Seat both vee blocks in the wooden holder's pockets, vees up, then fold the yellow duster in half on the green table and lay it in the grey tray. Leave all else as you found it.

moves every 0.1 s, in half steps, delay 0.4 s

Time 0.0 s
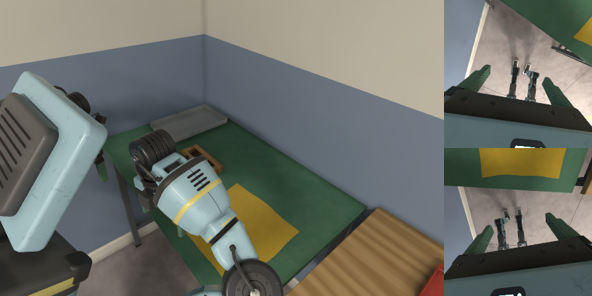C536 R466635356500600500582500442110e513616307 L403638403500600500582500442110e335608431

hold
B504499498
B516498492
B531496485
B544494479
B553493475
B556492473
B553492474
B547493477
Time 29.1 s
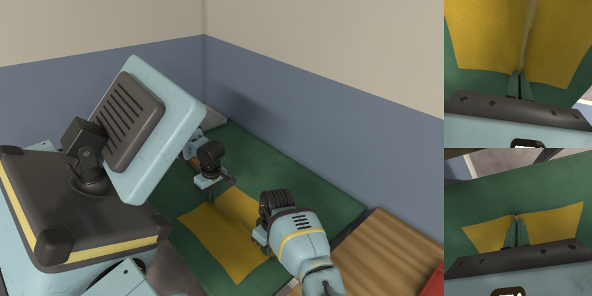C536 R537684368500600500423500436003e546625291 L492683418500600500424500436003e427630459

R494404498 L494404496e500446494
R496404502 L494402494e498442488
R502414504 L500412500e500450488
R510432508 L510430510e500452486
R522472518 L524470521e502462486
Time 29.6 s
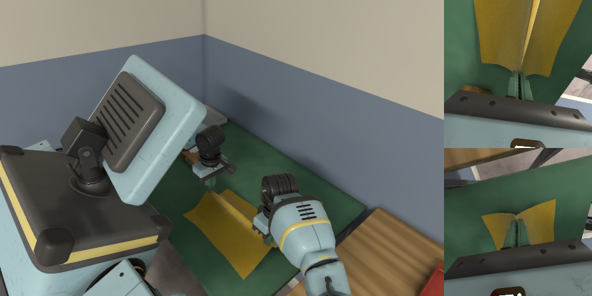C536 R536667367500600501423501436003e545620290 L492667418500600500424500436003e427624458

R533512527 L537512529
R543544535e505512528 L547542535
R549560539e505514530 L551556539
R547566539e507526532 L549562539
R547568539e507532538 L547566539
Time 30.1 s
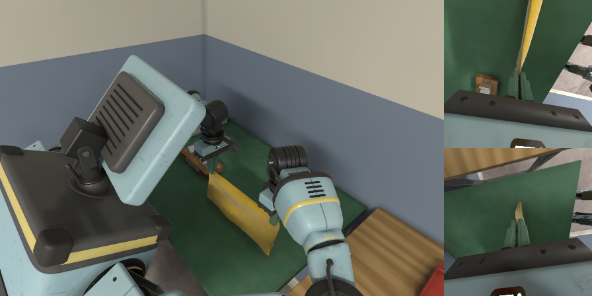C536 R540652371500600500423500436003e544613295 L496651421500600500423500436003e428611454

R547568541e505530540 L545566537
R547568541e503528544 L545566535
R547566539e501524540 L545566537
R547564535 L545566537
R539554529 L537558531
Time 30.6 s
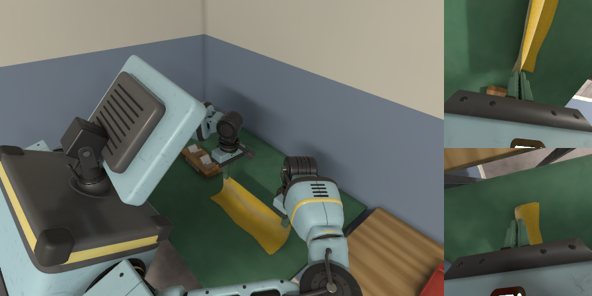C536 R553669382500600500423500436003e546620305 L509668432499600500424499436003e435620450

R530548521 L529548525
R518532512 L518534516
R508520506500500500515 L510518510502500498515
R508504506 L510512508
R514500510500500500533 L514504508498500500530
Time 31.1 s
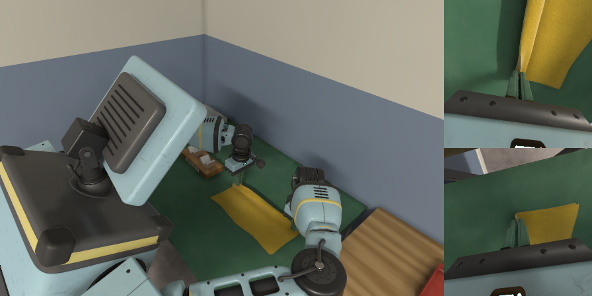C536 R564685391500600500423500436003e545627316 L520684441499600500424499436003e443630443

R516496512 L516492512
R512490512 L514486510500500500500
R506480506 L506478506
R502472502 L502474502
R500480498 L500484502
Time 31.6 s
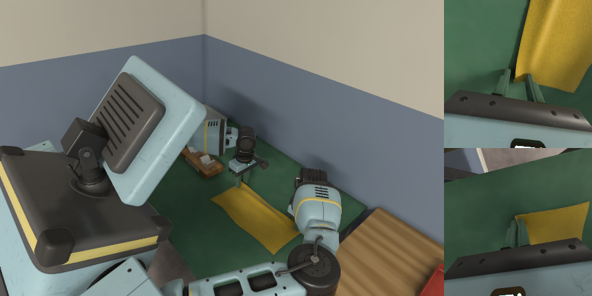C536 R567686393499600500423499436017e545627319 L523685444500600500424500435036e446631439

L500496500
L500500500
hold
hold
R500506504500500500505 L502508500500500500505
